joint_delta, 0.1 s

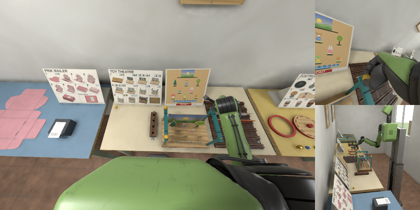R joints -1 31 124 -94 53, 449 -343 1055, 7 -3 -100, 72 -69 7, 13, tips 15 32 124, 25 59 125, 6 62 125, -10 43 56. Torso joints 880. Base. Camera 117 2 1619, 51 2 -86, 3 -100 0

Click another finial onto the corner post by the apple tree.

R502501501497500487t503525490i496485494m500486494r500500500 T495 B500500500
